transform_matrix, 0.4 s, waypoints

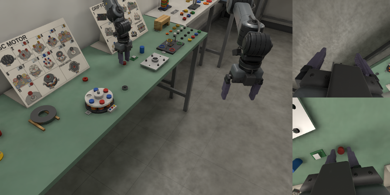R 29 -295 29, 0 0 -100, 73 -68 0, 38. L 570 169 228, 0 0 -100, 0 -100 0, 94. Base. Camera 1244 -185 788, -76 2 -65, 0 100 3
right matrix: 0.680 0.734 0.004 0.029 0.734 -0.680 0.002 -0.295 0.004 0.002 -1.000 0.029; gripper: 0.038
left matrix: 1.000 0.000 0.000 0.570 0.000 -1.000 0.000 0.169 0.000 0.000 -1.000 0.228; gripper: 0.094
base: 0.000 0.000 0.000

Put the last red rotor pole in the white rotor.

right matrix: 0.679 0.734 0.004 0.029 0.734 -0.679 0.002 -0.296 0.004 0.002 -1.000 0.023; gripper: 0.019
